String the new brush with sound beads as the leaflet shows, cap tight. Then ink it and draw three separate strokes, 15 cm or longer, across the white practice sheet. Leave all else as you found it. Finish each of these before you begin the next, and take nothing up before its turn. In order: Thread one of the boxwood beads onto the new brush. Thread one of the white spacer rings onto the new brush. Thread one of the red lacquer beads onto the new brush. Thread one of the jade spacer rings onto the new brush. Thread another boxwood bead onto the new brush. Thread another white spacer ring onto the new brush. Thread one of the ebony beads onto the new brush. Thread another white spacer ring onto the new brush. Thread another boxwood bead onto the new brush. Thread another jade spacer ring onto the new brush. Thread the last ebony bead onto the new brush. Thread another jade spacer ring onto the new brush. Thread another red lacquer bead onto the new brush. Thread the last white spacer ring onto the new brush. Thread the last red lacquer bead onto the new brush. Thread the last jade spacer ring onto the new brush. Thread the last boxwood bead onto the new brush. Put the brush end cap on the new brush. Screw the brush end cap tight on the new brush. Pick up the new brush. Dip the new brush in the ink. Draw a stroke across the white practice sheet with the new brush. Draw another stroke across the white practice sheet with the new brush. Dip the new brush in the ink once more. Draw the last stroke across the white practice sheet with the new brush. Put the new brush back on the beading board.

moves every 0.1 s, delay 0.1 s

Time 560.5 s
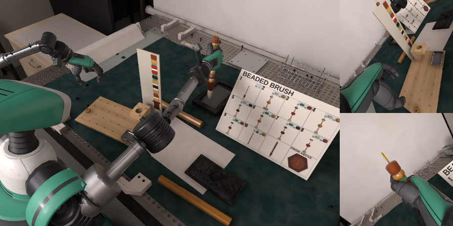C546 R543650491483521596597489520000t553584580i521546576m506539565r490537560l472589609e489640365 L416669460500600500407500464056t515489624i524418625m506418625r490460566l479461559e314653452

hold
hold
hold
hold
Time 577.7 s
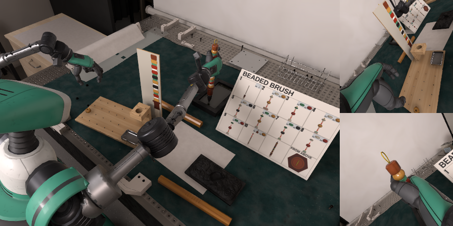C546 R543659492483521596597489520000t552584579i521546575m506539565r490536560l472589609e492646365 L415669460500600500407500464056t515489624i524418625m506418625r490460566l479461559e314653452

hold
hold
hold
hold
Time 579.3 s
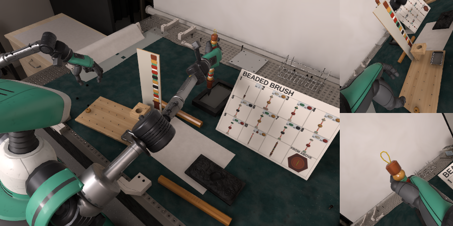C546 R538644486478522595596489525000t553584579i521546575m506540566r490536560l472589609e491632359 L415669460500600500407500464056t515489624i524418625m506418625r490460566l479461559e314653452

R476495473498488500500
R476499473498487500500
R476501473498487500500t497502498
R476500472498487500500
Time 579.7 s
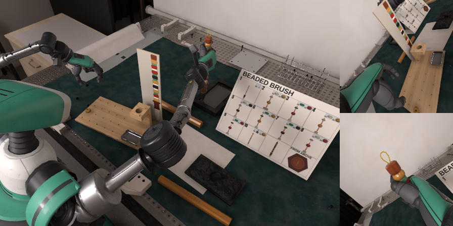C546 R529644476464523590592491538000t552584579i521546576m506540566r490536561l472589609e498630343 L416669460500600500407500464056t515489624i524418625m506418625r490460566l479461559e314653452

R476500472498486500500
R476500472498486501500
R476502472498486501500e513513470
R477504474498487501500t498502499e513518472
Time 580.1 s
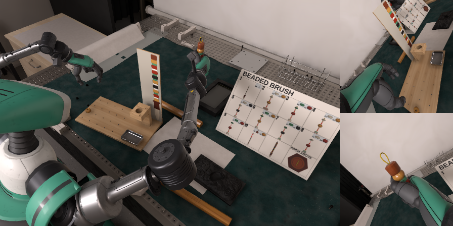C546 R518645465448525582583493555000t551584579i521546576m506540565r490536560l472589609e504633330 L415669460500600500407500464056t515489624i524418625m506418625r490460566l479461559e314653452

R480512476498489500500
R482518478499491500500
R486524484499494500500
R491523490499496500500
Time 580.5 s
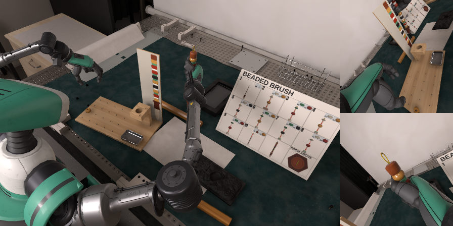C546 R510653456439526575576494565000t552584580i521546575m506539565r490536560l472589609e507641321 L416669460500600500407500464056t515489624i524418625m506418625r490460566l479461559e314652452

R494518495500497500500
R495514497500498500500
R496513497t498502498r500503497
R497513497
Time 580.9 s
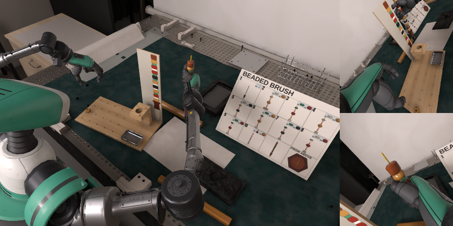C546 R508659454437526573575494566000t552584580i521546575m506539565r490536560l472589609e509646319 L415669460500600500407500464056t515489624i524418625m506418625r490460566l479461559e314652452

R497513497500499500500t498502497
R495510495e502512496
R492506491500498500500
R489501487500498500500
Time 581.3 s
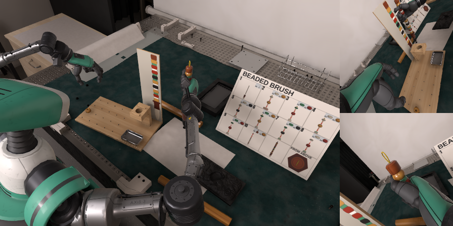C546 R506663452436525572573494568000t552584579i521546576m506539565r490536560l472589609e510651317 L416669460500600500407500464056t515489624i524418625m506418625r490460566l479461559e314651452

R487500486499498500500t498502499
R487499487499498499500
R487499487500497499500t498502499
R487499486500497500500
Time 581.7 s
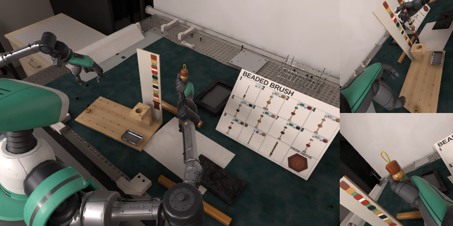C546 R501663447434526570572494569000t553584579i521546576m506539566r490536561l472589609e509650312 L415669460500600500407500464056t515489624i524418625m506418625r490460566l479461559e314651452

R487499484500497500500
R488498484t498503497
R488498483499498500500
R486498483499497500500t498502499
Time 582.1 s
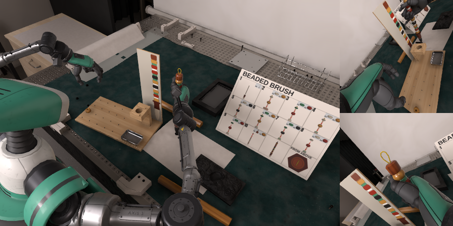C546 R496663440432526569570494571000t553585578i521546576m506539565r490536560l472589609e508650306 L415669460500600500407500464056t515489624i524418625m506418625r490460566l479461559e314651452

R486499485500497500500
R487501486500497499500
R487500486500497499500
R488499485500497500500
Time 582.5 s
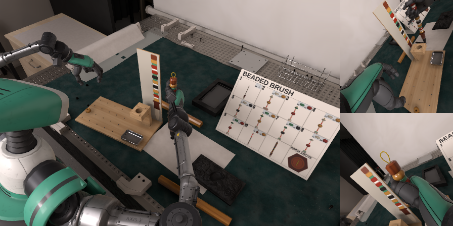C546 R490663434429526566567494574000t553584580i521546576m506539565r490536560l472589609e507651300 L415669460500600500407500464056t515489624i524418625m506418625r490460566l479461559e314651452

R487498485
R486499484499498500500
R486499484500497499500
R486499484500497500500t497502498
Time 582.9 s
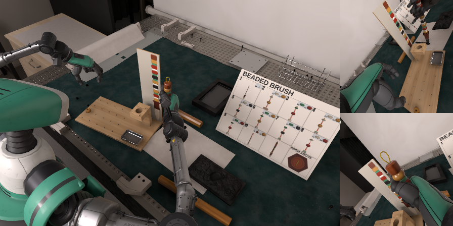C546 R485663428427526564565494576000t553584580i521546576m506539565r490536561l472589609e506651294 L415669460500600500407500464056t515489624i524418625m506418625r490460566l479461559e314651452

R488499485500497500500t497503497
R488499485
R488500485499497499500t498502498
R488499485500497499500
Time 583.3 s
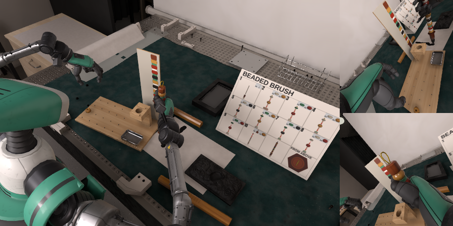C546 R480663422425526561562494578000t552585579i521546576m506539565r490536561l472589609e504653289 L415669460500600500407500464056t515489624i524418625m506418625r490460566l479461559e314651452

R488500485500497500500
R488498486
R489494489499498500500
R492488492t498502499
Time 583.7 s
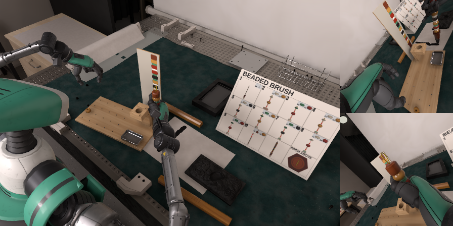C546 R475662416424525559560494580000t552584579i521546575m506539565r490536560l472589609e501655284 L415669460500600500407500464056t515489624i524418625m506418625r490460566l479461559e314651452

R495482495
R498480497500499499500
R499485499t498502498
hold
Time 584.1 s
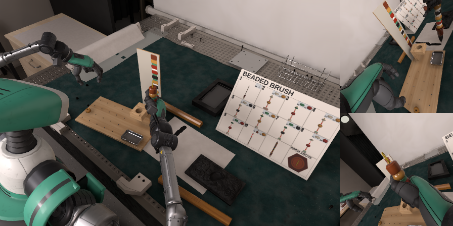C546 R473656415423526558559494581000t552584580i521546576m506539565r490536560l472589609e501654283 L415669460500600500407500464056t515489624i524418625m506418625r490460566l479461559e314651452

R500498500500500500500
hold
hold
hold
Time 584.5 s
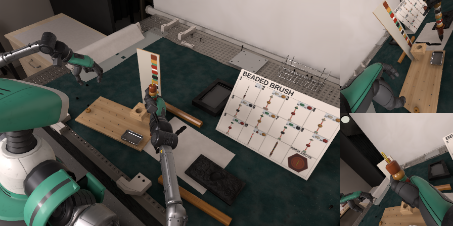C546 R474656415423526558559494581000t552584580i521546576m506539565r490536561l472589609e501654283 L415669460500600500407500464056t515489624i524418625m506418625r490460566l479461559e314651452

hold
hold
hold
hold
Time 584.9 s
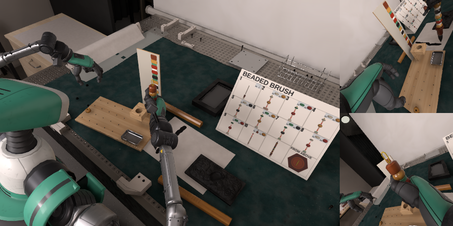C546 R474656415423526558559494581000t552584580i521546576m506539565r490536560l472589609e501654283 L415669460500600500407500464056t515489624i524418625m506418625r490460566l479461559e314651452

hold
Rt498502498
hold
hold
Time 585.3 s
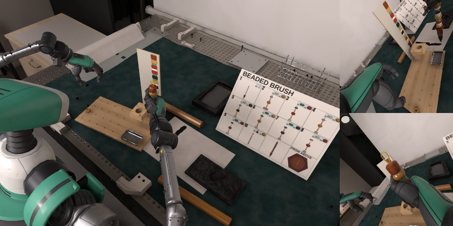C546 R474656415423526558559494581000t553584580i521546576m506539566r490536561l472589609e501654283 L415669460500600500407500464056t515489624i524418625m506418625r490460566l479461559e314651452

hold
hold
hold
hold
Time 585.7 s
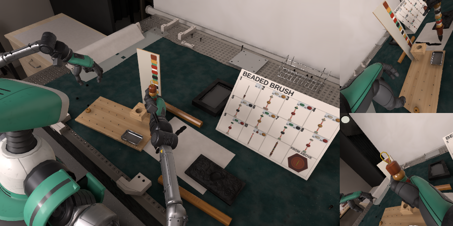C546 R474656415423526558559494581000t552584579i521546576m506539565r490536560l472589609e501654283 L415669460500600500407500464056t515489624i524418625m506418625r490460566l479461559e314651452

hold
hold
hold
hold
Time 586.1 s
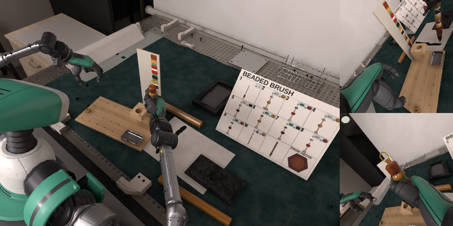C546 R474656415423526558559494581000t553584580i521546576m506539566r490535561l472589609e501654283 L415669460500600500407500464056t515489624i524418625m506418625r490460566l479461559e314651452

hold
hold
hold
hold
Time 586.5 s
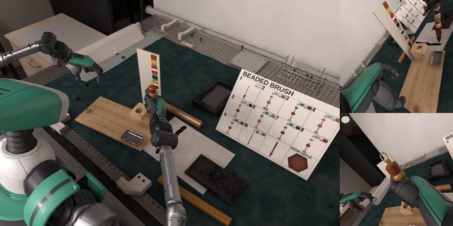C546 R474656415423526558559494581000t552584580i521546575m505539566r490536561l472589609e501654283 L415669460500600500407500464056t515489624i524418625m506418625r490460566l479461559e314651452

hold
hold
hold
hold
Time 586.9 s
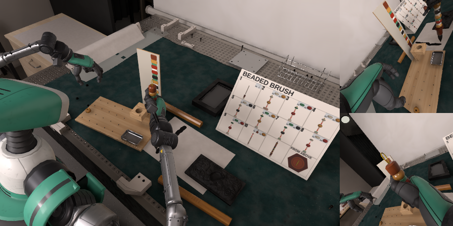C546 R474656415423526558559494581000t552584579i521546576m506540565r490536561l472589609e501654283 L415669460500600500407500464056t515489624i524418625m506418625r490460566l479461559e314651452

hold
hold
hold
hold
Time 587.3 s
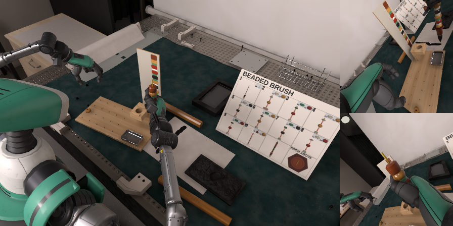C546 R474656415423526558559494581000t552584579i521546576m506539565r490536560l472589609e501654283 L415669460500600500407500464056t515489624i524418625m506418625r490460566l479461559e314651452

hold
hold
hold
hold
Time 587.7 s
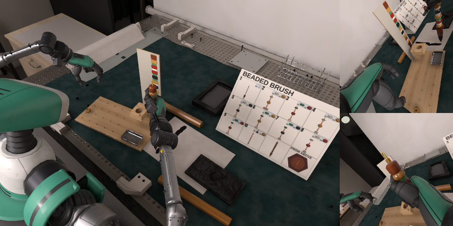C546 R474656415423526558559494581000t552584579i521546576m506539565r490536560l472589609e501654283 L415669460500600500407500464056t515489624i524418625m506418625r490460566l479461559e314651452

hold
hold
hold
Rr500503497
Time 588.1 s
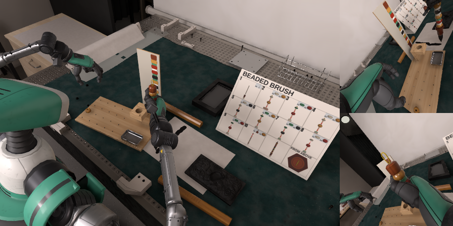C546 R474656415423526558559494581000t552584579i521546576m506539566r490536560l472589609e501654283 L415669460500600500407500464056t515489624i524418625m506418625r490460566l479461559e314651452

hold
hold
hold
Rt498503497
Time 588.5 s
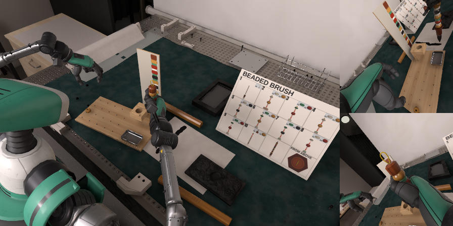C546 R474656415423526558559494581000t552584579i521546576m506539565r491536562l472589609e501654283 L415669460500600500407500464056t515489624i524418625m506418625r490460566l479461559e314651452

Rt498503498r499502496
hold
Rt498502499
Rt498501499
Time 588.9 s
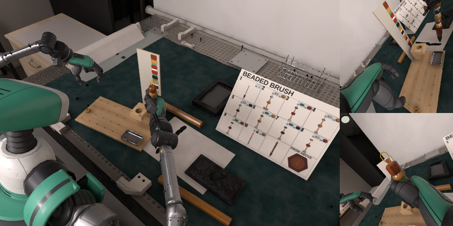C546 R474656415423526558559494581000t553585579i521546575m506539565r490535561l472589609e501654283 L415669460500600500407500464056t515489624i524418625m506418625r490460566l479461559e314651452

hold
Rt497502498r500503496
hold
Rt498502498r501503497
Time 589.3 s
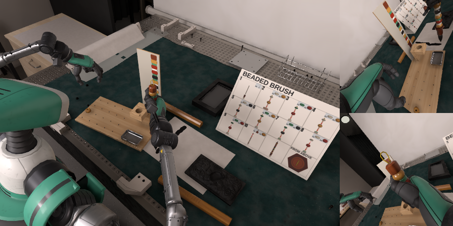C546 R474656415423526558559494581000t552584580i521546575m506539565r490536560l472589609e501654283 L415669460500600500407500464056t515489624i524418625m506418625r490460566l479461559e314651452

hold
hold
hold
Rr499502496
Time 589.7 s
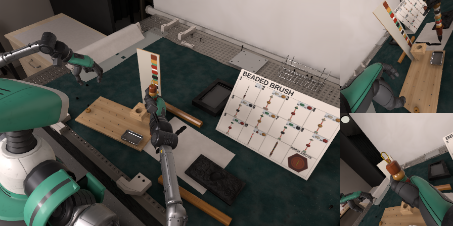C546 R474656415423526558559494581000t552584580i521546576m506539565r491536561l472589609e501654283 L415669460500600500407500464056t515489624i524418625m506418625r490460566l479461559e314651452

hold
Rt498503498
hold
Rt498502498
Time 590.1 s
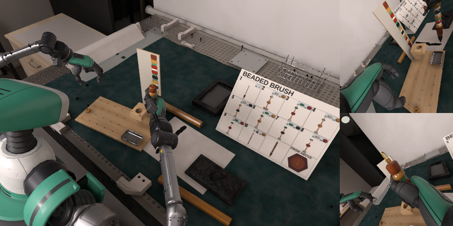C546 R474656415423526558559494581000t552585579i521546575m506539565r490536560l472589609e501654283 L415669460500600500407500464056t515489624i524418625m506418625r490460566l479461559e314651452

hold
hold
hold
hold
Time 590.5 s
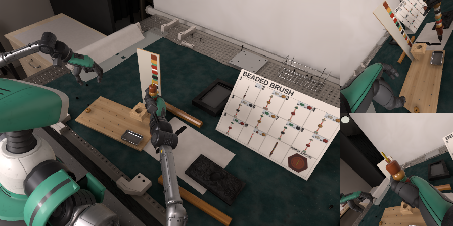C546 R474656415423526558559494581000t552584579i521546575m506539565r490536561l472589609e501654283 L415669460500600500407500464056t515489624i524418625m506418625r490460566l479461559e314651452

hold
Rt498502499
hold
Rr501503497
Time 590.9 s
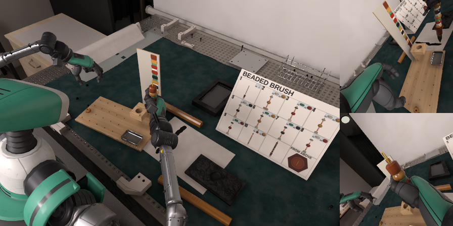C546 R474656415423526558559494581000t552584580i521546575m506539566r490536560l472589609e501654283 L415669460500600500407500464056t515489624i524418625m506418625r490460566l479461559e314651452

Rt498503497
hold
Rt498502498
Rr499503497
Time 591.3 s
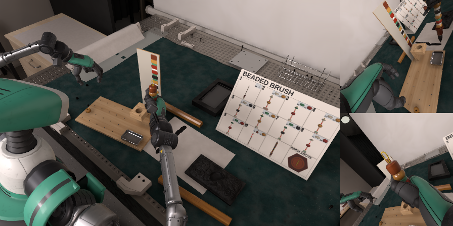C546 R474656415423526558559494581000t553585579i521546575m506539565r491536561l472589609e501654283 L415669460500600500407500464056t515489624i524418625m506418625r490460566l479461559e314651452

hold
Rt498501499
hold
hold
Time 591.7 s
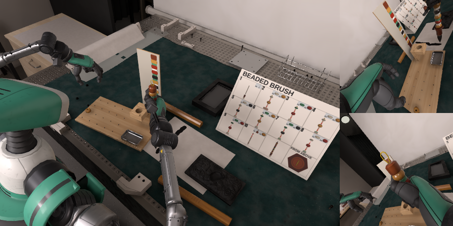C546 R474656415423526558559494581000t552584580i521546576m506539565r490536561l472589609e501654283 L415669460500600500407500464056t515489624i524418625m506418625r490460566l479461559e314651452

hold
hold
Rt498502498
Rr500503496
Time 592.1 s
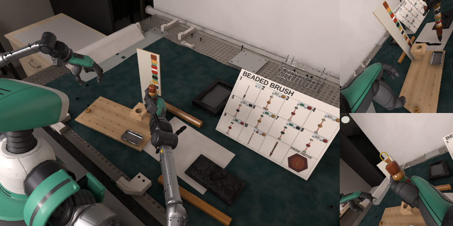C546 R474656415423526558559494581000t552584580i521546576m506540565r490536561l472589609e501654283 L415669460500600500407500464056t515489624i524418625m506418625r490460566l479461559e314651452

hold
R502498502
R506496505500501500500r500502497
R511494508
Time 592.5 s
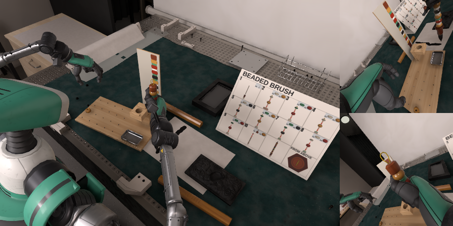C546 R475655416423525559560494580000t552584580i521546576m506539565r490536560l472589609e501654284 L415669460500600500407500464056t515489624i524418625m506418625r490460566l479461559e314651452

R517493511500502499500
R523493515500503499500r500503497
R528493519500504500500
R531494521500505500500
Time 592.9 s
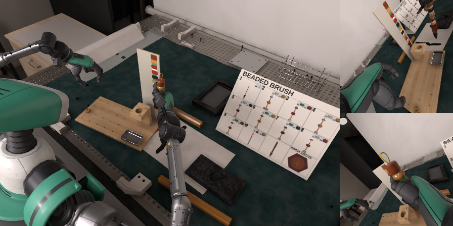C546 R485652423426525562563494578000t552584580i521546576m506539565r490536560l472589609e503651289 L415669460500600500407500464056t515489624i524418625m506418625r490460566l479461559e314651452

R533497522500506499500
R533498523500506499500t498503498
R532500523500506500500
R531500523500506500500t498503497e505493521
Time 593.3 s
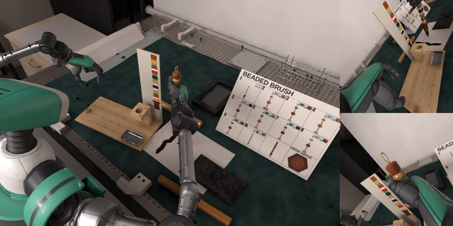C546 R497652431430525567568494573000t553584580i521546575m506539566r490536560l472589609e506650297 L415669460500600500407500464056t515489624i524418625m506418625r490460566l479461559e314651452

R531499523499506500500t497502498e504492522
R531498523499506499500e504493523
R531501523500506499500e504497524
R528504521500505499500
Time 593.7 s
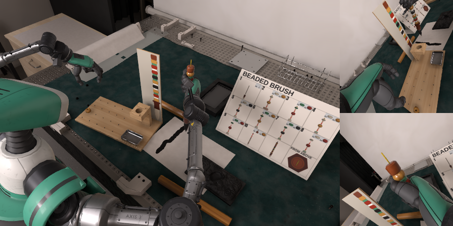C546 R510652441435526572573494568000t552584580i521546575m506539566r490536560l472589609e508648307 L415669460500600500407500464056t515489624i524418625m506418625r490460566l479461559e314652452

R523509516500504500500
R515512510
R510512505
R505512502
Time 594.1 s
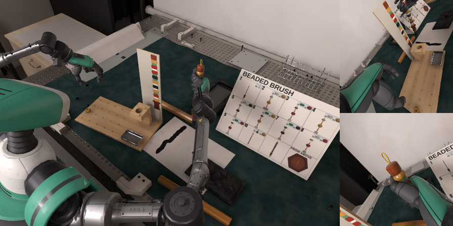C546 R518656446438525574575494566000t552584580i521546575m506539566r490536561l472589609e509652312 L415669460500600500407500464056t515489624i524418625m506418625r490460566l479461559e314652452

R500512499t498503498
R496512496t497503497
R495511494
R493509492500499499500
